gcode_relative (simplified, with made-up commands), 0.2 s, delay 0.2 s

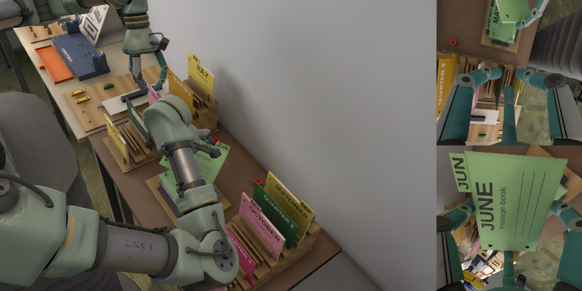R 465 -18 173, 36 24 -90, -93 4 -36, 116, tips 0 -62 148, 59 38 146, -58 32 148. L 456 167 276, -10 -37 -92, -70 -63 33, 29, tips 0 22 147, 19 -11 147, -20 -11 147. Base. Camera 136 -542 870, 43 53 -73, 81 -58 5

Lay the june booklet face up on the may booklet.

T1 G91 G1 X-0.9 Y-5.0 Z-19.2 A-2.5 B5.9 C-7.2 S101.0
T2 G91 G1 X-7.0 Y12.3 Z-6.2 A5.6 B-2.7 C-6.8 S28.7
